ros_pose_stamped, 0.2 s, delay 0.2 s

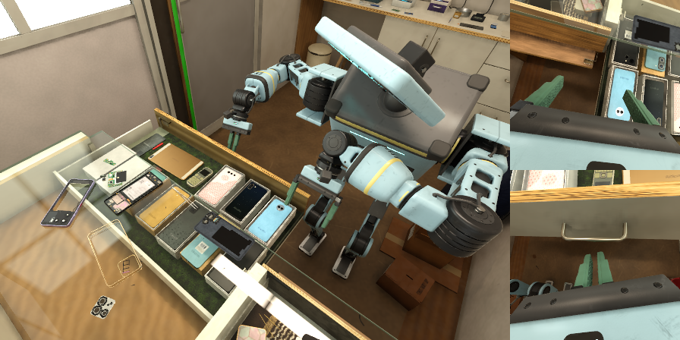R 291 -492 28, 58 15 -80, 26 -97 0, 11. L 462 -61 159, 57 0 -82, 0 -100 0, 110. Camera 903 74 793, -55 -40 -73, -61 79 3
right_pose: {position: {x: 0.2911, y: -0.4918, z: 0.0276}, orientation: {x: -0.940, y: -0.122, z: -0.316, w: 0.039}}
right_gripper: {position: 0.0107}
left_pose: {position: {x: 0.4620, y: -0.0613, z: 0.1586}, orientation: {x: 0.955, y: 0.000, z: 0.298, w: 0.000}}
left_gripper: {position: 0.1100}

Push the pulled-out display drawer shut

right_pose: {position: {x: 0.3153, y: -0.4928, z: 0.0281}, orientation: {x: -0.941, y: -0.118, z: -0.315, w: 0.039}}
left_pose: {position: {x: 0.4624, y: -0.0614, z: 0.1584}, orientation: {x: 0.955, y: 0.000, z: 0.298, w: 0.000}}
